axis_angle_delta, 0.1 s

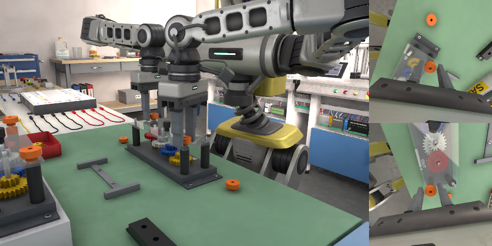R 299 -98 96, 0 0 -100, 99 -15 0, 35. L 396 111 96, 0 0 -100, 98 18 0, 35. Base. Camera 817 516 285, -70 -67 -26, -69 72 0

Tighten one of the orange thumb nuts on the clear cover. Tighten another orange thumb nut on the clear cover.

right position: 0.0 0.0 0.0; rotation: 0.00 0.00 1.00 27.5
left position: 0.0 0.0 0.0; rotation: 0.00 0.00 1.00 27.4
base: 0.0 0.0 0.0
